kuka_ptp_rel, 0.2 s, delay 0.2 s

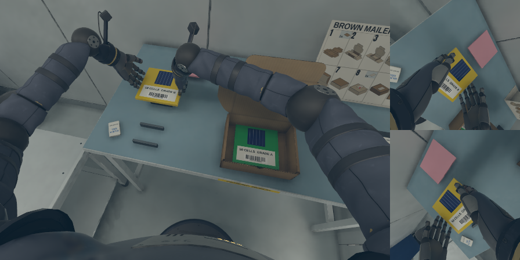R joints 70 -1 -83 63 53 -55 161, 644 186 991, 31 86 -41, 33 -50 -80, 31, tips 56 104 75, 27 144 97, 5 157 98, -18 149 93, -40 123 86. L joints 47 43 -40 78 77 -69 95, 644 226 996, 13 -90 -41, -42 -42 80, 31, tips 55 -104 74, 27 -143 96, 5 -156 98, -18 -148 94, -40 -123 86. Torso joints 780. Base. Head 7 58. Camera 121 9 1476, 52 6 -85, 12 -99 0

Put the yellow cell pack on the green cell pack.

R: PTP_REL {A1 -7.34, A2 3.55, A3 5.42, A4 12.04, A5 -7.23, A6 -7.90, A7 1.37}
R: GRIP(15.6)
R: SET_middle({middle_x 0.1, middle_y -0.4, middle_z 1.0})
R: SET_ring({ring_x 0.1, ring_y -0.7, ring_z 1.0})
R: SET_little({little_x 0.0, little_y 1.1, little_z -2.1})
L: PTP_REL {A1 -4.90, A2 5.04, A3 -0.34, A4 11.14, A5 -1.82, A6 3.09, A7 7.49}
L: GRIP(15.3)
L: SET_ring({ring_x -0.2, ring_y 1.5, ring_z 1.2})
